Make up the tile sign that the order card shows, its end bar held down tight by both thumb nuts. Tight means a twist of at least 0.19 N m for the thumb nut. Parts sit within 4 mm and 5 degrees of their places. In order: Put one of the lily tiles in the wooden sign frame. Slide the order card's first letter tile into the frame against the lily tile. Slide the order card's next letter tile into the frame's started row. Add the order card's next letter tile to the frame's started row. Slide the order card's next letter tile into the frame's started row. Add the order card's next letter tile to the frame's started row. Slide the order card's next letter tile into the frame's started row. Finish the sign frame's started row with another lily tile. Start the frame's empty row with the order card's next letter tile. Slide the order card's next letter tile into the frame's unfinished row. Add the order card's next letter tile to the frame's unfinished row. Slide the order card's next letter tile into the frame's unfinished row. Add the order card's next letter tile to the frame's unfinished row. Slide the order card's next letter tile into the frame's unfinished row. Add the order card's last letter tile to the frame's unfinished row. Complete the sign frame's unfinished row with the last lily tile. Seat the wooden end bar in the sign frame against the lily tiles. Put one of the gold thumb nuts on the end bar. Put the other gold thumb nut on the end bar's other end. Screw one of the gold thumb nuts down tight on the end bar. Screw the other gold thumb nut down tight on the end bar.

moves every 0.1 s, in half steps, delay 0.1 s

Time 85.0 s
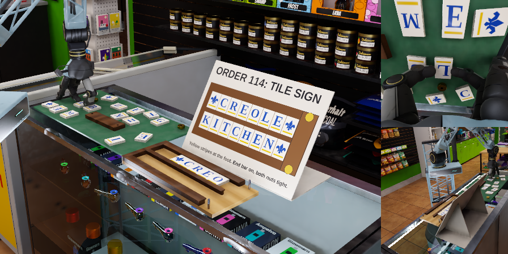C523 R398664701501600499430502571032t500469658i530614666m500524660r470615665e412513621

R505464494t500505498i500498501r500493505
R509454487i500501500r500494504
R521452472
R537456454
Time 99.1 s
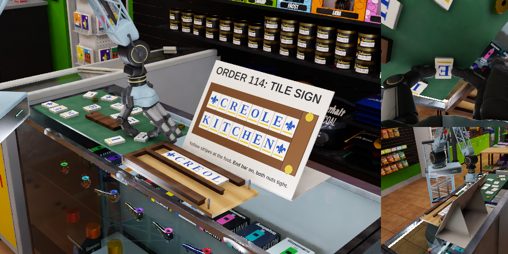C523 R464663623509600496593491464032t500470658i530613667m500525660r470617663e400497600

R497452475502488500500i500496503m500493497r500492505
R495452453500476500500i500494504r500492505
R495458433500464502500i500496502r500492505
R498470421500456502500i500500499r500492504
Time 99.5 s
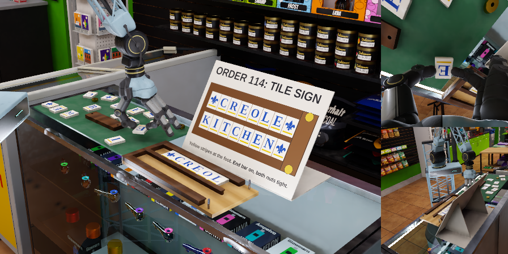C523 R463654619509600498596491472031t500470658i530609670m500525660r470606671e393492593

R503480420500452502500i500499500
R506486422500450500500i500495503r500496502
R514490423500450500500i500493504
R523494422500452500500
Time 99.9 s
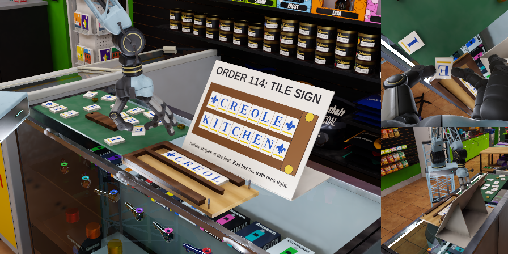C523 R464650603509600500599491505031t500470658i530605671m500524660r470598675e389489581

R528496423500450502500
R534498423500448502500i500497501
R547498423500444500500
R559500422500440500500
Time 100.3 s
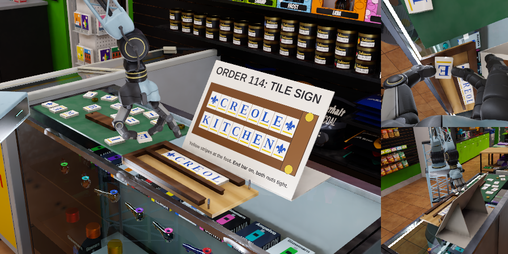C523 R469648587508600503592491539031t500470658i530599674m500524660r470597675e391490568

R573500421500434500500e541532414
R585500421500426500500e551544405
R599500420502420500500e557554404
R609502421502418500500
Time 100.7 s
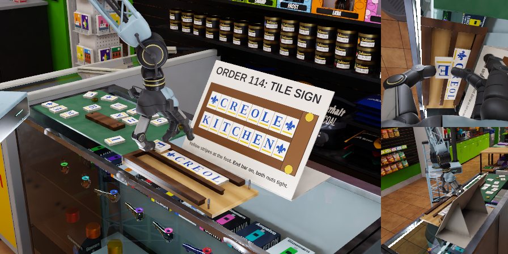C523 R483648571505600506564492576031t500470658i530598675m500524660r470597675e399496552

R615502426500416500500
R617502426500414498500
R616500428500414498500
R615500426500418498500
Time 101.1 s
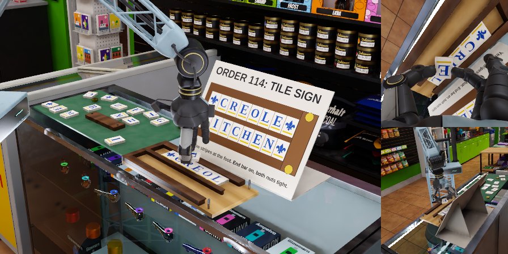C523 R505648556500600509510491599031t500470658i530598675m500524660r470597675e412511534

R604506429500424498500
R590512433500430498500
R569522441498442498500i500499500
R551528453498454498500
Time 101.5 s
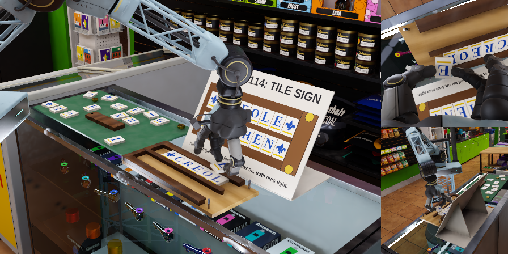C523 R526649541495600509457490590031t500470658i530598675m500524660r470597675e425530522

R534530467498468498500
R520526480498480498500
R509516491
hold
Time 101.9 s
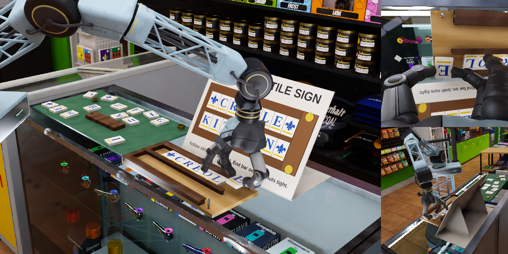C523 R533655533494600507436491576031t500470658i530597675m500524660r470597675e431541518

R500500500
hold
hold
R500500500500498500500
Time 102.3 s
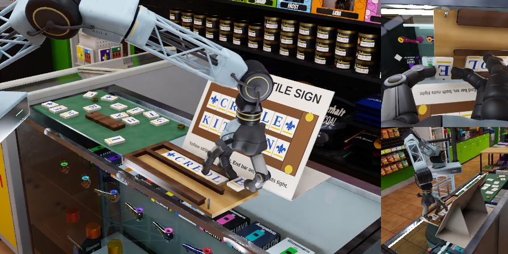C523 R534656532494600506435491576031t500470658i530597675m500524660r470597675e431542519

hold
hold
R502520500506498505500
R502538500511496509500i500502499m500494498r500502499
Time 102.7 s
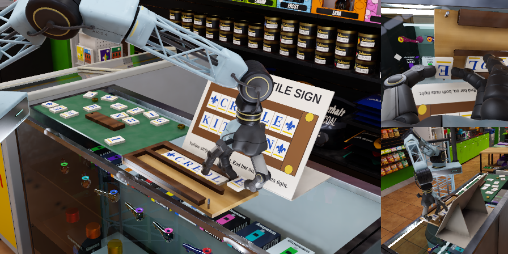C523 R534656532494600506435491575031t500470658i530597675m500524660r470597675e431542518

R502544498t500503499i500504499m500495498r500503498
R500532500504498502500i500505498r500504498
R493514505i500504498r500504498
R491512509500500500500i500503498r500503498
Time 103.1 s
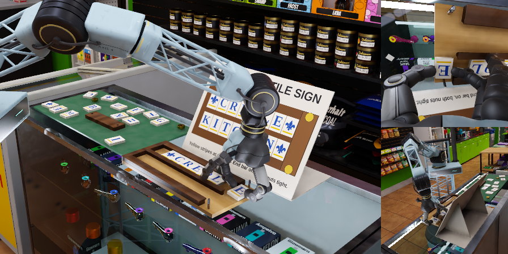C523 R534662532490599512434484573032t500470658i530602673m500524661r470602673e435550516

R486510517i500503499r500502499
R480508522i500502499r500502499
R484506516i500501499
hold
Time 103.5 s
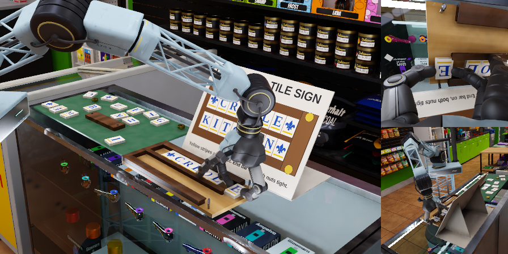C523 R531663535489599512434484573032t500470658i530606671m500525661r470606670e434548516

Ri500501500r500501500
hold
hold
R495502506t500501500i500500499m500497499r500500499
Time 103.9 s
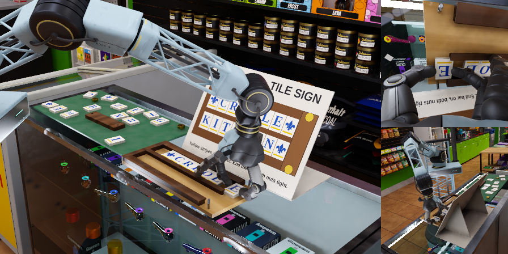C523 R531663535489599512434484573032t500470658i530608670m500525661r470608670e433547516

R493500509500500500500t500501500i500502499m500499500
R489498513502500502500t500499500i500501499m500501500r500499500
R486496515i500499500
R477498524t500498500m500502500r500500501
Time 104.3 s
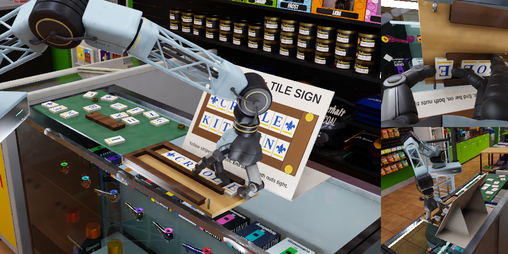C523 R530663537488598513434483573033t500469658i530609669m500525661r470607669e433547516

R468498537500502500500t500498500m500502500
R459498546t500494500i500501499m500506500r500501500
R459500548t500493500i500509494m500507500r500508494
R463500540i500511493m500505499r500511491
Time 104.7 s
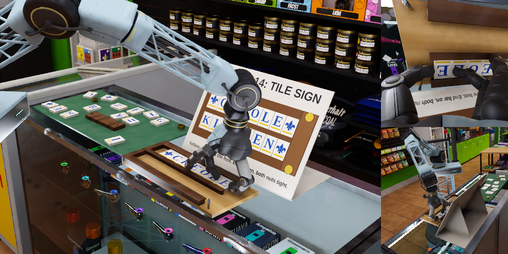C523 R523663545489599513435483574041t500465658i530608669m500529661r470608670e430542518

R475500529t500497501i500510493r500512491
R486500515t500499501i500509494r500510493e494496495
Ri500507494r500506495
Rt500502500
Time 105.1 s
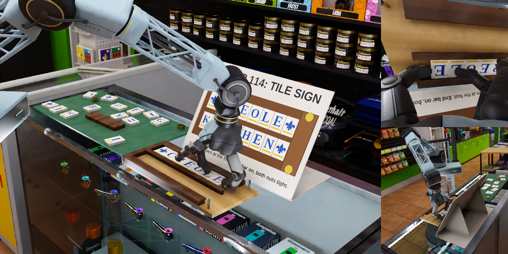C523 R519662549489599513435483574049t500460658i530621660m500533660r470623659e428537519

Rr500502498
R500502502t500503500i500502499r500505496
R500494502
R500480502t500504500r500503497
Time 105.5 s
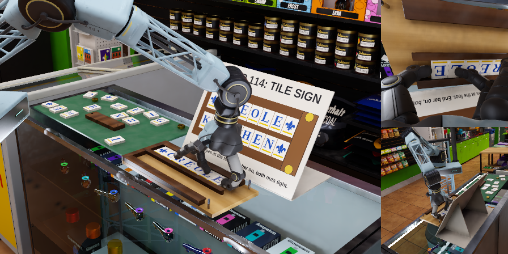C523 R519663549489599513435483574049t500461658i530625657m500533660r470623658e428538518

R495464506500498500500
R487454513500496500500t500504499
R473452525500492500500t500502499
R457456540500488500500
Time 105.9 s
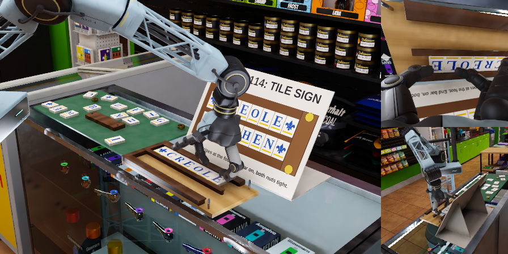C523 R517655551488598513433483572045t500464658i530625657m500533660r470625657e426534519

R442464556498482500500t500501500
R426474572498478500500
R412484585498474500500
R404492592500470500500
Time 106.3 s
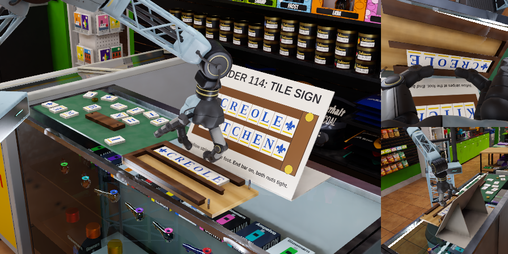C523 R505649564488599510424484563044t500465658i530625657m500533660r470625657e419524523

R399498596500466498500
R399500598500466498500
R399500598500468500500
R399498598500468500500
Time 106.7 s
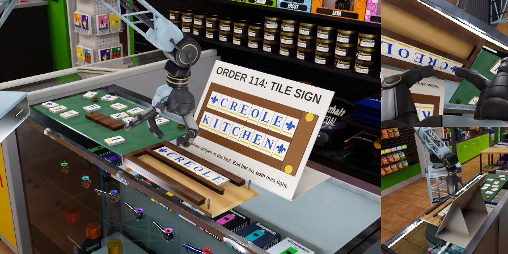C523 R485649583488599506411487545044t500465658i530625657m500533660r470625657e413513530

R399500598500468500500
R399498600500466500500e486474537
R399500598500466500500
R399500598502468500500
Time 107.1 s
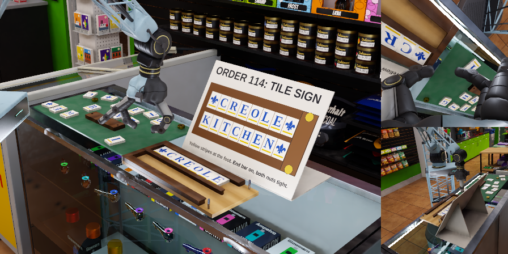C523 R464648603488599502403488523044t500465658i530625657m500533660r470625657e408506539

R399500598502468500500
R399498598500468500500
R399500598500468498500
R399500598502468498500
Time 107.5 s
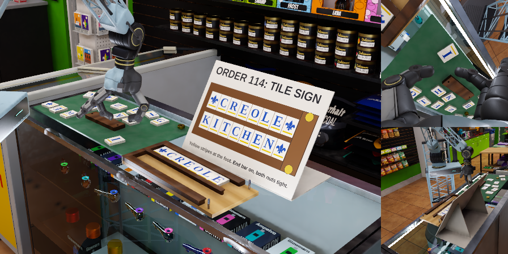C523 R444648623489599499401489501044t500465658i530625657m500533660r470625657e407502549

R397500597502466500500
R401498596502466500500
R401498598502468500500
R399500598502468498500
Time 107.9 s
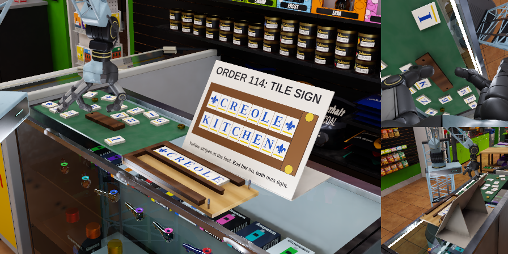C523 R424648643491600498403491478044t500465658i530625657m500533660r470625657e407499562

R399500596502468498500
R403500594502468498500
R403498594502468500500
R403500594502468500500
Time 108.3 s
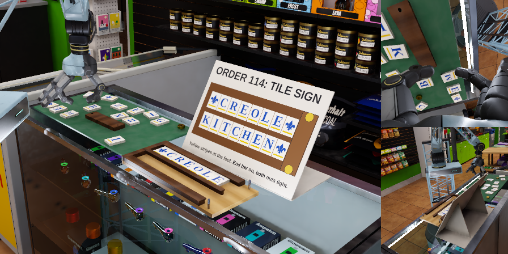C523 R401648665494600496412492454044t500465658i530625657m500533660r470625657e409500583

R406500592502470500500
R408504589502470498500
R412508585502472498500
R417518580502474500500
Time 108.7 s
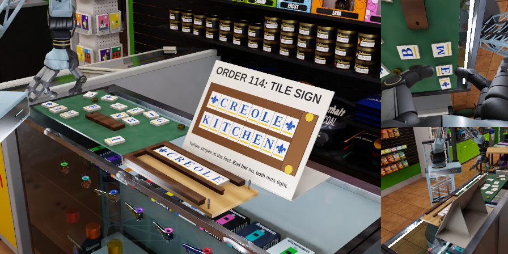C523 R385649681496600495422494438044t500465658i530625657m500533660r470625657e410503597

R426526572502476500500
R442530556502480500500
R455530543504484500500
R471528525
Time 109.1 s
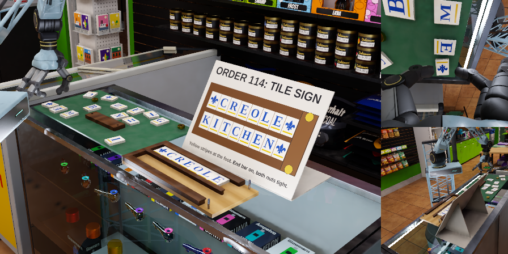C523 R370654695496600495432494427044t500465658i530625657m500533660r470625657e411510616

R484520514502496500500
R493510505
hold
hold
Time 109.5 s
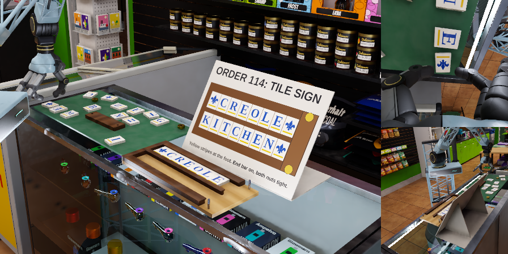C523 R367658697496600496435494425044t500465658i530625657m500533660r470625657e411513622

hold
hold
R502516500500496500500
R504532502500494500500
R504534502
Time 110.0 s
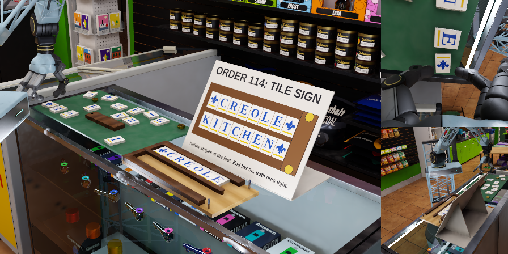C523 R368659697496600496435495424044t500465658i530625657m500533660r470625657e411514623

R502522500
R500510498
hold
hold
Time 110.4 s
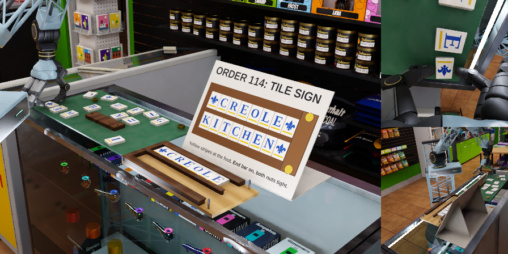C523 R368664697496600496436494423044t500465658i530625657m500533660r470625657e413517626

Rt500503500m500498500
Rt500506500m500495500
Rt500506500
Rt500505500m500495500
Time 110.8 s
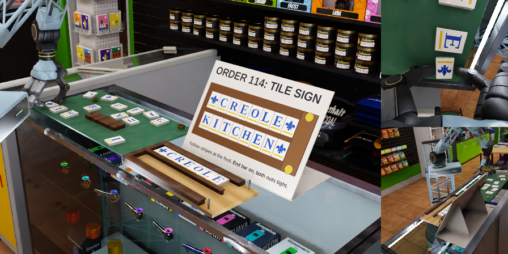C523 R368664698496600496436494423040t500468658i530625657m500531660r470625657e413517626

Rm500495500
Rt500503500m500495500
Rt500499499m500499499r500499501
Rt500500499i500496503m500497498r500494505
Ri500494505r500493506
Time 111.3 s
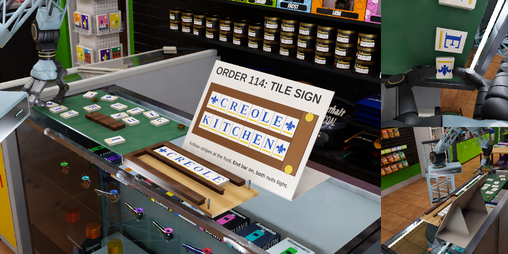C523 R368664698496600496436494423032t500471658i530625657m500527660r470625657e413517626

Rt500502500i500493506m500496499r500493506
Ri500492506r500492506
Ri500492506r500492506
hold
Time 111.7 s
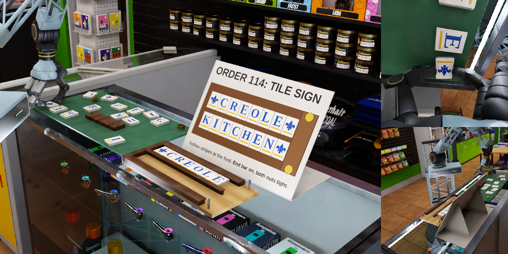C523 R368664698496600496436495423032t500471658i530617663m500526660r470617664e413517626

Ri500494504r500495503
R500492500t500503499i500494504m500495498r500496503
R500478500i500493504m500494498r500494503
R505464494i500493504r500493504
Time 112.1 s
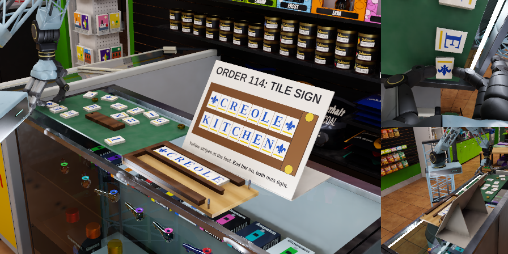C523 R368663698496600496437495423032t500471658i530608669m500526660r470609669e412516625

R512454485500502500500i500494504
R527454473500506500500i500493503r500494503
R543456456500512500500
R561464440500518500500i500497501r500495502
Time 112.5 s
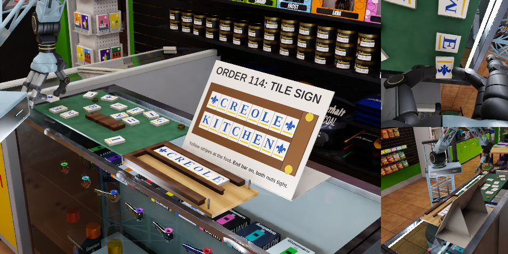C523 R371655695497600496435495424032t500471658i530602673m500526660r470602673e411511618

R574472426498522500500
R583480416498524502500i500499501r500498501
R588488411498526502500
R590492409500528500500
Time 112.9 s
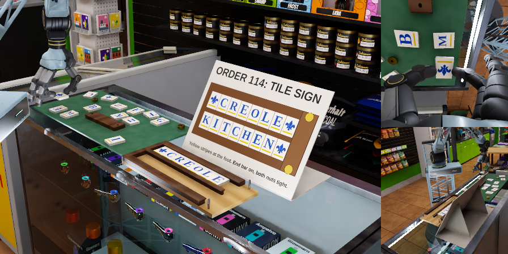C523 R385649681496600497425495434032t500471658i530599674m500526660r470598675e410504599

R590496409498528500500e470468422
R592500407498528500500e444458444
R597500404498530500500e447464448
R599498400498532500500e468478438
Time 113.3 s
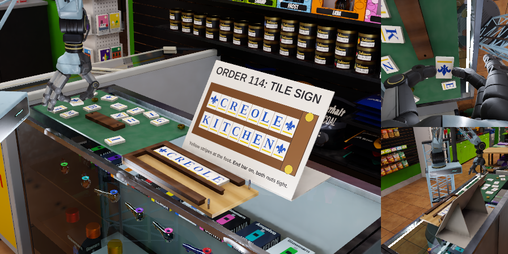C523 R403649663495600497414494450032t500471658i530597675m500526660r470597675e404497583

R604498397498532500500e487492432
R604500397500530500500e493498433
R602500398500530500500
R603500399498532500500
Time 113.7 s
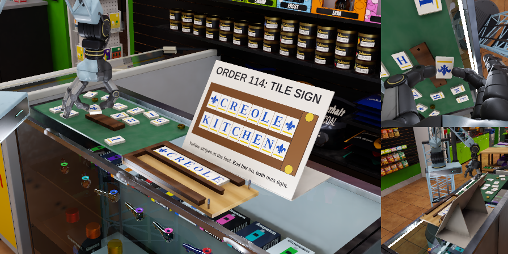C523 R426648640493600499404493472032t500471658i530597675m500526660r470597675e400495566

R605500399498532500500
R603500399498532500500
R603500399498532500500
R603500399498532500500
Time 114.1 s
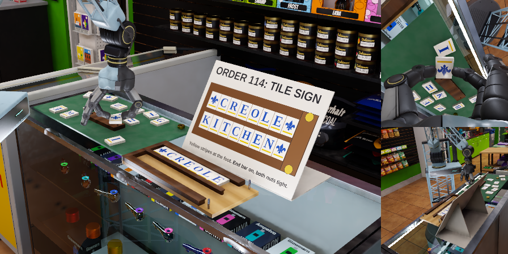C523 R445648622492600500401492491032t500471658i530597675m500526660r470597675e401497557

R603500399498530498500
R603500399498530498500t500504498
R603500399498532498500
R605502399500532500500
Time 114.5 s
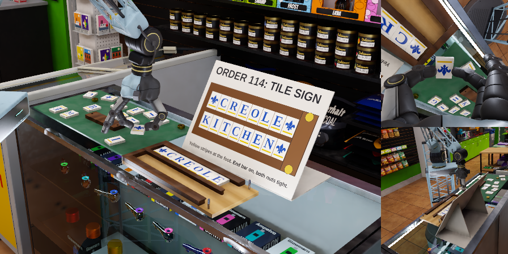C523 R465648601492600501401492513032t500471658i530597675m500526660r470597675e404501546

R603500399500532500500
R603500399498530500500
R603500401498530498500
R605500399498532498500
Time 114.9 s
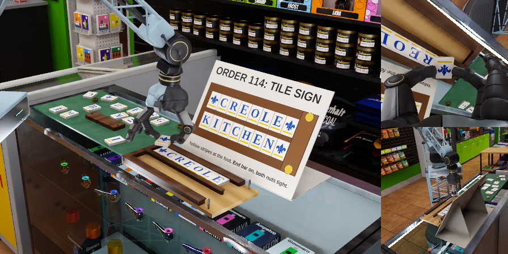C523 R486648580492600504407491535032t500471658i530597675m500526660r470597675e410508537

R606500397498532498500
R605500399498532500500
R603500403498530500500
R601500404500530498500
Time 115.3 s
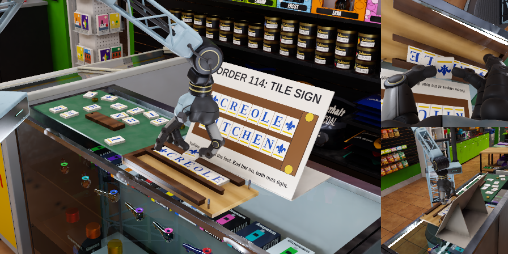C523 R507648559492600505417491555032t500471658i530597675m500526660r470597675e418518530

R592506411498528498500
R581516420498524498500
R567526441498518498500
R549530453498516498500
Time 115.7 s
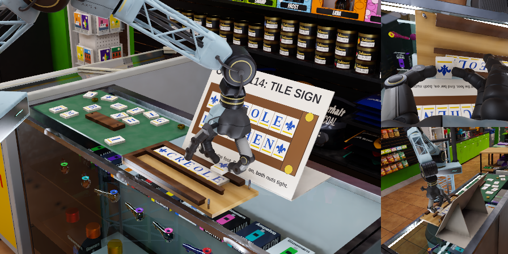C523 R526650540493600507429490570032t500471658i530597675m500526660r470597675e427530525

R533528471498510498500
R520522486498506498500
R509512495
hold
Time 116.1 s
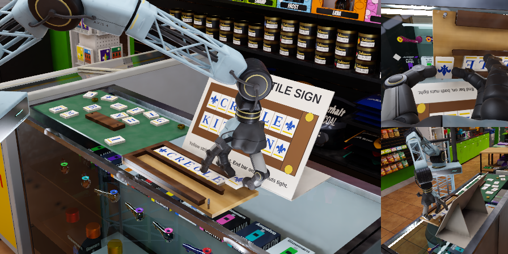C523 R534655533494600507435491575032t500471658i530597675m500526660r470597675e432539524

R500500500
hold
hold
hold
hold
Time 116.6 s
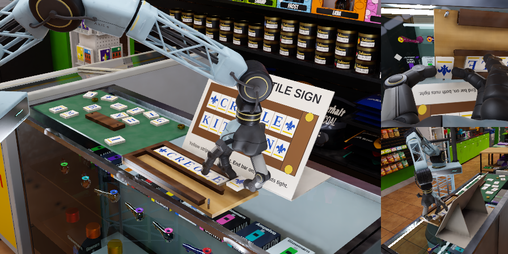C523 R534656533494600506435492575032t500471658i530597675m500526660r470597675e432539524

R502520498508500505500
R504540498511500509500t500503499i500501499m500495498r500501499
R504546496509500509500i500503498r500503499
R502532500i500505498r500505498
